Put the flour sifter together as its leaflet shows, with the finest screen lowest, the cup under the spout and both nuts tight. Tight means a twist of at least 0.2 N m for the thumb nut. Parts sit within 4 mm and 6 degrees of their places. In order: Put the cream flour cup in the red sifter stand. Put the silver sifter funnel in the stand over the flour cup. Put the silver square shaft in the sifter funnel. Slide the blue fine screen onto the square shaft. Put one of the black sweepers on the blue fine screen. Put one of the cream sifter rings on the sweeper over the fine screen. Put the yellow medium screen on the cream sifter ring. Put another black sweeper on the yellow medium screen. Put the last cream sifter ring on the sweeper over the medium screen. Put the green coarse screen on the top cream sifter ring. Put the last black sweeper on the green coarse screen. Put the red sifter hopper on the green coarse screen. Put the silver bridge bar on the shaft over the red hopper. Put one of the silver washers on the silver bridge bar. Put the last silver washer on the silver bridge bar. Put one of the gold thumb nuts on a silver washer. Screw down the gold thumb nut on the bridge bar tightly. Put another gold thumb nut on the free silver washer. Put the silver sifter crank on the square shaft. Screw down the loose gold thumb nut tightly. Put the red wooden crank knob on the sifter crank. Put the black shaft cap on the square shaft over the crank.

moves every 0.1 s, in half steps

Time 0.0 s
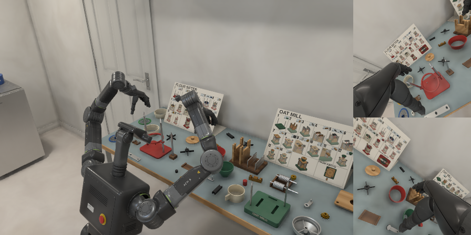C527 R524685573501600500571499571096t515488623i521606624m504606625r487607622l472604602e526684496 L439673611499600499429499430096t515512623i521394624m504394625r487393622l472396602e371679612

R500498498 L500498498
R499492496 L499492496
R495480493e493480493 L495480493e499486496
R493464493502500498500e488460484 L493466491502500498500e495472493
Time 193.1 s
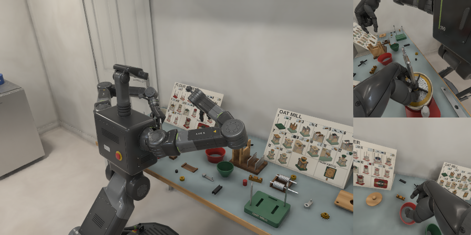C527 R529685596484594529587499550018t515524624i515570626m506543574r490540566l479539559e550652498 L453713624469589467427500568020t516477624i516429625m507456567r490459558l478459553e377666676

Li499498500m500500506r500501503l500500504
Lm500499504l500500503
Lm500499503r500500502l500500502
Lr500500502
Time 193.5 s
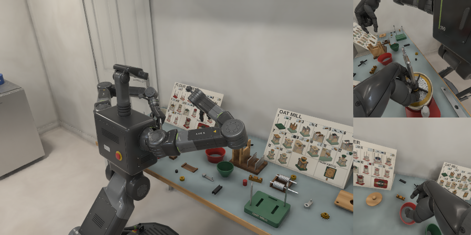C527 R529685596484594529587499550018t515524624i515570626m506543574r490540566l479539559e550652498 L453713624469589467427500568023t515480624i515427625m507456573r490460562l478460558e377666676

hold
Lr500500502l500500501
Lr500500502
Lr500500502l500501501
Lr500500502l501501501
L498498498
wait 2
L498498500
hold
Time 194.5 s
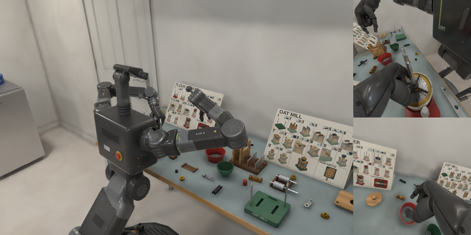C527 R529685596484594529587499550018t515524624i515570626m506543574r490540566l479539559e550652498 L453713624469589467427500568023t515480624i515427625m507456574r490460566l479461560e377666676

hold
L502488500
L505476505
L514468514
L524466526
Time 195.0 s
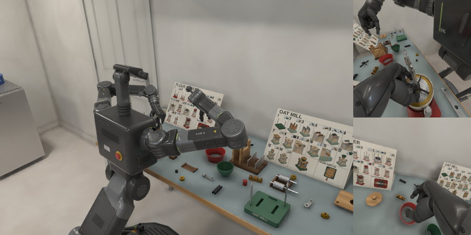C527 R529685596484594529587499550018t515524624i515570626m506543574r490540566l479539559e550652498 L454709625469589467427500568023t515480624i515427625m507456574r490460566l479461560e378665676

L540474543e536484504
Re500496498 L550482555
L551488563500498500500e542494503
Re498492498 L541488563500492500500
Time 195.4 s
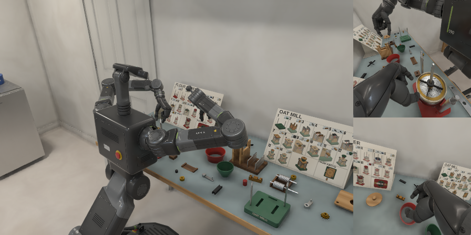C527 R529684597484594530587499550018t515524624i515570626m506543574r490540566l479539559e550652498 L464704636469589467427500568023t515480624i515427625m507456574r490460566l479461560e386661676

L516496567500480502500
L497484568502470500500
L485490569500466500500
L483488568500464498500
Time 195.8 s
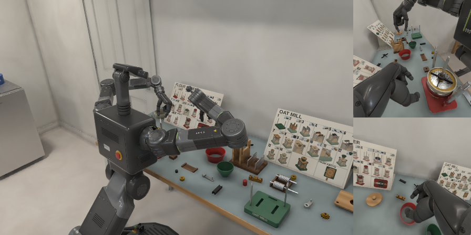C527 R529685596484594529587499550018t515524624i515570626m506543574r490540566l479539559e549652498 L465703650475589461415500553023t515480624i515427625m507456574r490460566l479461560e381663676

L485490569500464500500
L485488569500464500500
L487490567500464500500
L487490569500464500500
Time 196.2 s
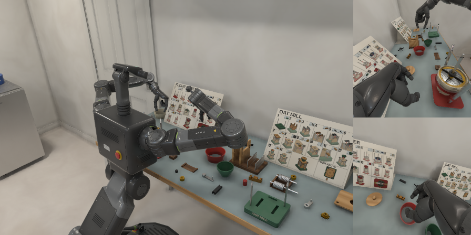C527 R529685596484594529587499550018t515524624i515570626m506543574r490540566l479539559e549652498 L462701665487589456404500529023t515480624i515427625m507456574r490460566l479461560e372663674

L487490567500464500500
L487488567502464500500
L487488567502464500500
L488490565500466500500e479492493
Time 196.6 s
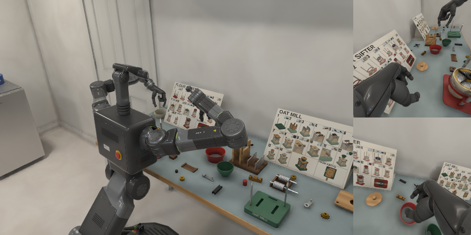C527 R529685597484594529587499550018t515524624i515570626m506543574r490540566l479539559e549652498 L460699679498589454400500503023t515480624i515427625m507456574r490460566l479461560e367664673

L490498565500464500500
L492506565500464500500
L494514566500464500500
L495514570500464500500
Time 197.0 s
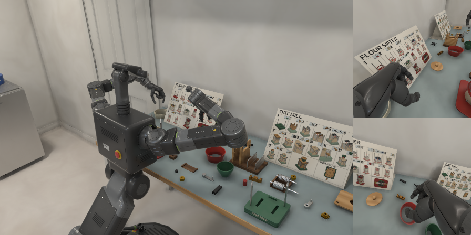C527 R529685596484594529587500550018t515524624i515570626m506543574r490540566l479539559e549651498 L459700693510588454403500477023t515480624i515427625m507456574r490460566l479461560e364663672

L495516568502464500500
L496516566502464500500
L496516564502464500500
L496516564500464500500
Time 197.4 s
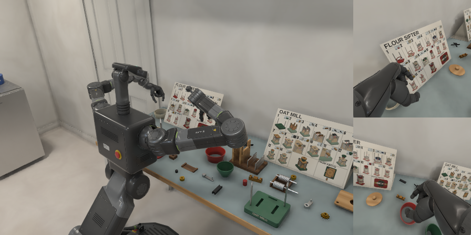C527 R529685597484594529587499550018t515524624i515570626m506543574r490540566l479539559e549651498 L458704708522588459412500453023t515480624i515427625m507456574r490460566l479461560e363664671

L498516564500464500500
L498514564502464500500
L496514564502464500500e508492503
L496514564502464500500
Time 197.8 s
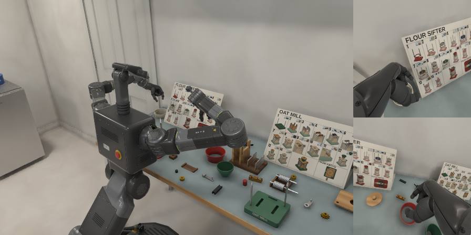C527 R529685597484594529587499550018t515524624i515570626m506543574r490540566l479539559e549651498 L458708722531588465427499432023t515480624i515427625m507456574r490460566l479461560e365664672

L496514564502464500500
L496512562502464500500
L496516564500464500500
L498516564500464500500
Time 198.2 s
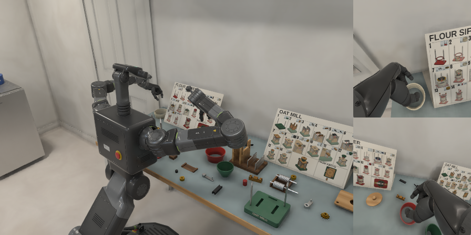C527 R529685597484594529587499550018t515524624i515570626m506543574r490540566l479539559e549652498 L457711736539588475447499415023t515480624i515427625m507456574r490460566l479461560e369664673

L503520559502468500500
L506522554502472500500
L510530538502484500500
L515534523502494500500
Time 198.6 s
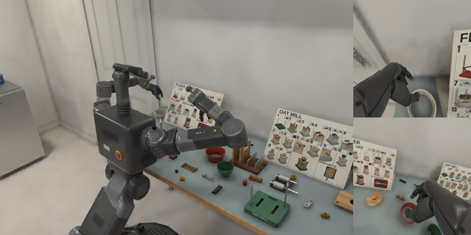C527 R529685597484594529587499550018t515524624i515570626m506543574r490540566l479539559e549652498 L458717748543589482463499407023t515480624i515427625m507456574r490460566l479461560e376665675

L514528512
L509516507
L506504503
hold
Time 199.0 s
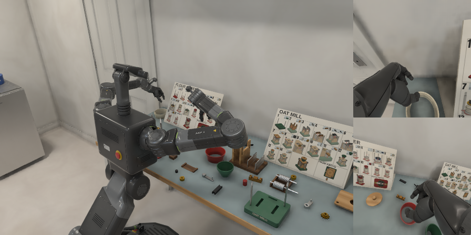C527 R529685597484594529587499550018t515524624i515570626m506543574r490540566l479539559e549652498 L460721751543589483464500407023t515480624i515427625m507456574r490460566l479461560e380668676

L501498496
hold
hold
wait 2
L501494496
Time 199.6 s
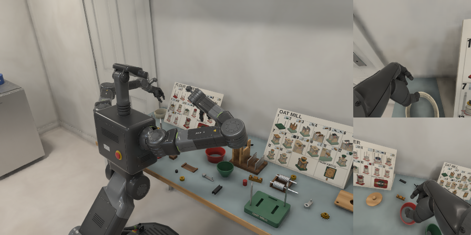C527 R529685597484594529587499550018t515524624i515570626m506543574r490540566l479539559e549652498 L461722751543589483464500407023t515480624i515427625m507456574r490460566l479461560e380668676

hold
hold
hold
Lt500501501i500498501m500500501
Lt500508502i501490502m499499512
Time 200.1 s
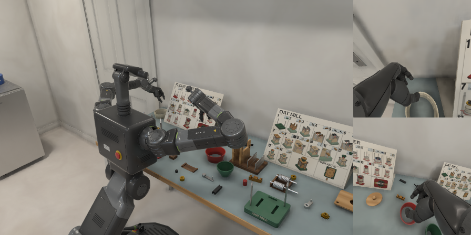C527 R529685597484594529587499550018t515524624i515570626m506543574r490540566l479539559e549652498 L461721750543589483464500407025t515480625i515425626m507457575r490460566l479461560e380668676

Lt500519502i503480502m498487534
Lt500527499i507475499m498461547
Lt500524497i506480497m498443538
Li506487497m502450518
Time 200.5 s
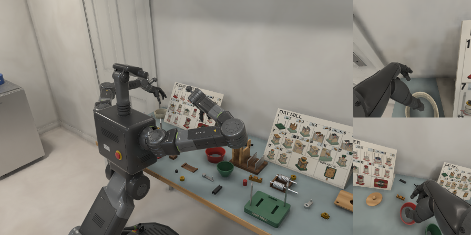C527 R529685597484594529587499550018t515524624i515570626m506543574r490540566l479539559e549652498 L461721750543589483464500407087t515508624i521399625m504413625r490460566l479461560e380668676

Lt500507498
Lm502489499
hold
L498500498t500495501i500509501m500505499
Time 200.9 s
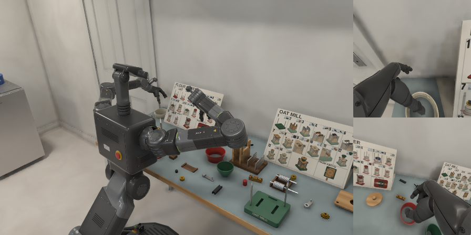C527 R529685597484594529587499550018t515524624i515570626m506543574r490540566l479539559e549652498 L461721750543589483464500407096t515512623i524394624m506394625r490460566l479461560e380668676

L498504498t500489501i500512501m500512500
L498510498t500488501i500513500m500512500
L498514498t500487500i500511500m500513500
L498520498t500488500i500512500m500512500
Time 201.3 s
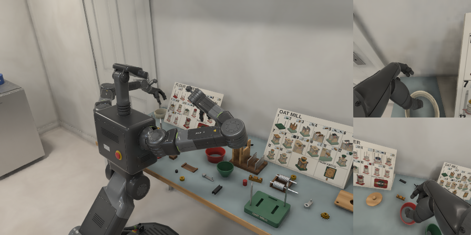C527 R529685597484594529587499550018t515524624i515570626m506543574r490540566l479539559e549652498 L460724750543589483464500407072t515497624i524411625m506410625r490460566l479461560e380669676

L498524498t500487500i500513500m500512500e506504501
L499526496t500487500i500512500m500512500
L499526496500498500500t500489500i500512500m500512500
L498526498t500490500i500507500m500512500
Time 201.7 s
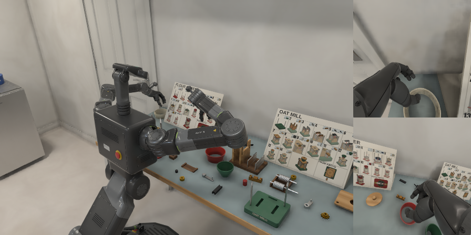C527 R529685597484594529587499550018t515524624i515570626m506543574r490540566l479539559e549652498 L460730750543589483465500406042t515483624i524426625m506425625r490460566l479461560e381670676

L500518498t500492500i500505500m500505500
L500512498t500498500i500503500m500504500
L498506498t500497500
L498502498m500503500r500500499
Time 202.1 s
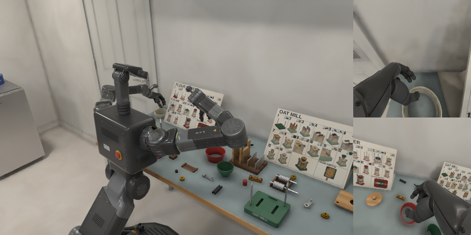C527 R529685597484594529587499550018t515524624i515570626m506543574r490540566l479539559e549652498 L460733750543589483465500406032t515477624i524430625m506430625r490460566l479461560e381672676

Lt500499500m500501500r499500500
Lt500497500i500502500m500502500
Lt500499500i500501500m500499500
hold
L500498498i500499500r501500500
L500502498
L500508498
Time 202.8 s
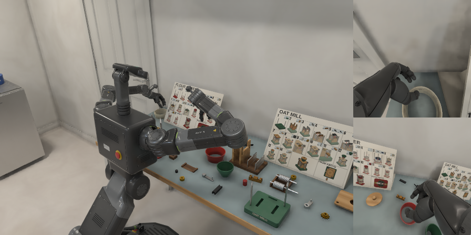C527 R529685597484594529587499550018t515524624i515570626m506543574r490540566l479539559e549652498 L460734750543589483465500406030t515475624i524431625m506431625r490460566l479461560e382673676

L500514498
L500520498
L502524498500502498500
L502528498
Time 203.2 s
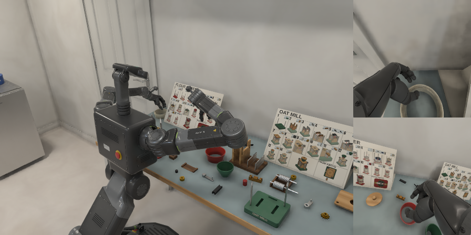C527 R529685597484594529587499550018t515524624i515570626m506543574r490540566l479539559e549652498 L460738750543588483464500407030t515475624i524431625m506431625r491460566l479461560e383675676

L502524498
L503518496500500500500
L500512498
L500506498
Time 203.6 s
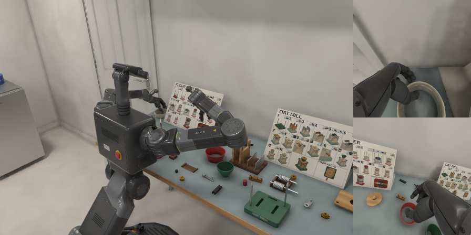C527 R529685597484594529587499550018t515524624i515570626m506543574r490540566l479539559e549652498 L461743750544588483464500407030t515475624i524431625m506431625r491460566l479461560e384678676

hold
L500498498
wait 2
Lt500497500i500503500m500503500
Lt500495500i500505500m500505500
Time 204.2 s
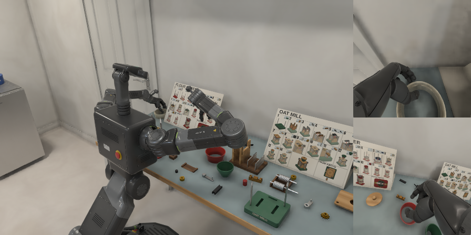C527 R529685597484594529587499550018t515524624i515570626m506543574r490540566l479539559e549652498 L461744750544588483464500407027t515474624i524432625m506432625r491460566l479461560e385679676

Lt500495500m500505500
Lt500495500i500505500m500505500
Lt500496500i500505500m500505500
Lt500496500i500505500m500505500
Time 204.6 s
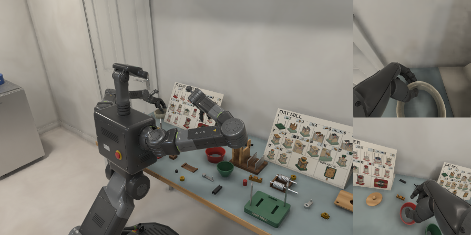C527 R529685597484594529587499550018t515524624i515570626m506543574r490540566l479539559e549652498 L461744750544588483464500407015t515468624i524438625m506438625r491460566l479461560e385679676

Lt500496500i500505500m500505500
Lt500495500i500505500m500505500
Lt500495500i500505500m500505500
Lt500495500i500505500m500505500
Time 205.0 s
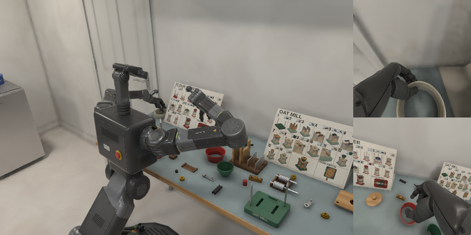C527 R529685597484594529587499550018t515524624i515570626m506543574r490540566l479539559e549652498 L461744750544588483464500407005t515464625i524444626m506444625r491460566l479461560e385679676

Lt499500500i500504500m500505500
Lt500496499i500503499m500501499
Lt501490496i499505497m500503497r499500498l500500498
Lt502482494i498507497m499505497r500500497
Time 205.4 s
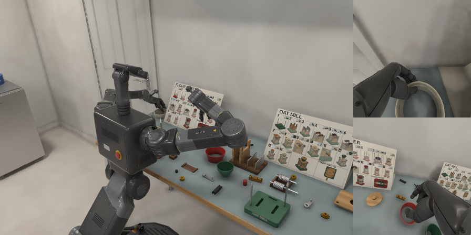C527 R529685597484594529587499550018t515524624i515570626m506543574r490540566l479539559e549652498 L461744750544588483464500407001t515462624i524445625m506447624r490460565l479461559e385679676

Lt502482493i498508497m499506497l501500497
Lt502484494i498509497r500500497
Li498510496m500507496r500500497l501499497
hold
Lm500507497r500500497l500500498
